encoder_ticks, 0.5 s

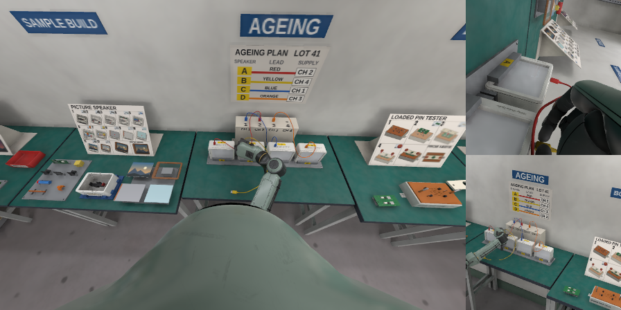R joints 28 5 106 67 -73 -133, 651 -74 910, 92 -2 -39, 7 99 10, 0, tips 21 42 129, 26 66 133, 9 54 75, -14 52 67. Torso joints 605. Base. Camera 101 -1 1575, 58 -1 -81, -2 -100 0
2370,2109,3249,2805,1219,534,0,21,42,129,26,66,133,9,54,75,-14,52,67,605,0,0,2048

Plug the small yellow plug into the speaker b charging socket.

2375,2118,3232,2815,1204,521,0,23,56,122,27,52,123,8,54,75,-14,51,68,605,0,0,2048
